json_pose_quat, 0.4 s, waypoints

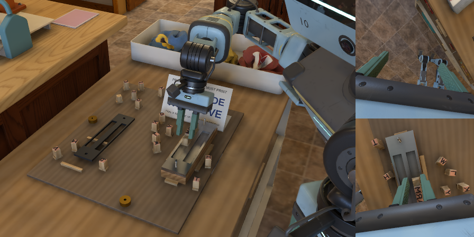R 407 -299 86, 17 22 -96, 78 -62 0, 25. L 414 307 329, 0 0 -100, 0 -100 0, 110. Base. Camera 630 496 737, -20 -78 -59, -97 23 2
{"right": {"position": [0.407, -0.299, 0.086], "rotation": [0.060, -0.891, -0.432, -0.125], "gripper": 0.025}, "left": {"position": [0.414, 0.307, 0.329], "rotation": [0.000, 1.000, 0.000, 0.000], "gripper": 0.110}, "base": [0.000, 0.000, 0.000]}

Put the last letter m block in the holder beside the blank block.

{"right": {"position": [0.474, -0.317, 0.098], "rotation": [0.013, -0.793, -0.599, -0.111]}, "base": [-0.001, 0.000, 0.000]}
